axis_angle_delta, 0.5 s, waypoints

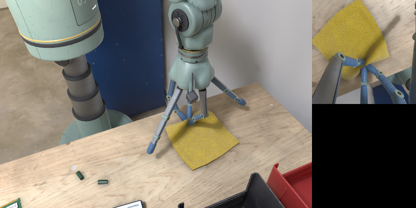R 578 -242 901, 0 0 -100, -81 59 0, 4, tips 0 -8 191, 138 -45 166, 5 7 193, -4 6 193, -136 -44 168. Camera 703 -677 1410, -31 63 -71, 92 40 -5

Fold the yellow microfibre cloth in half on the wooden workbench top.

position: 2.1 -1.5 3.8; gripper: 5.7; thumb: 0.0 4.5 -2.8; index: -1.8 0.6 1.5; middle: -2.5 -3.4 -2.5; ring: 2.4 -3.4 -2.5; little: 1.5 0.4 1.2
